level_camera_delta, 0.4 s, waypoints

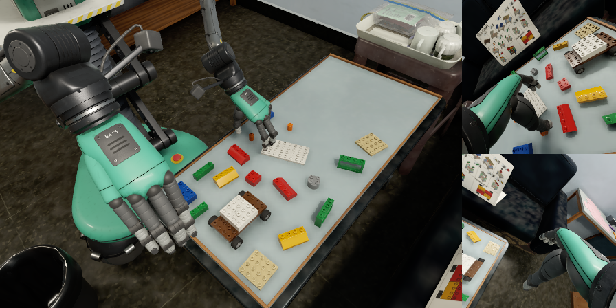R -123 356 226, 0 100 0, 65 0 -76, 96, tips 15 -12 123, 21 106 124, 4 106 125, -13 107 122, -28 104 102. L 7 605 578, 0 100 -1, -78 0 63, 79, tips 15 0 124, 24 -94 125, 7 -94 125, -10 -40 66, -21 -39 60. Camera 699, -6 76 65, 100 8 0

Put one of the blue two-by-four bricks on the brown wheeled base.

R500500500 L514505558502439500501t500500500i500500500m500499500r500500500l500500500
